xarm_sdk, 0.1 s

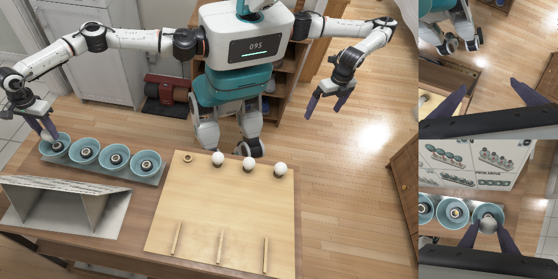R 129 -794 143, 0 0 -100, -51 -86 0, 48. L 344 250 162, 0 0 -100, 0 100 0, 128. Base. Camera 893 -443 935, -57 22 -79, 32 95 3
right.set_servo_cartesian([128.8, -794.2, 142.6, -179.8, -0.1, -30.8])
right.set_gripper_position(320)
left.set_servo_cartesian([343.7, 249.9, 162.4, -179.9, 0.0, -179.9])
left.set_gripper_position(850)
base.move(0.0, 0.0, 0.0)

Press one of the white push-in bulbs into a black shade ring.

right.set_servo_cartesian([130.5, -793.7, 140.9, -180.0, -0.2, -30.8])
right.set_gripper_position(253)
left.set_servo_cartesian([343.8, 249.9, 162.4, -179.9, 0.0, -179.9])
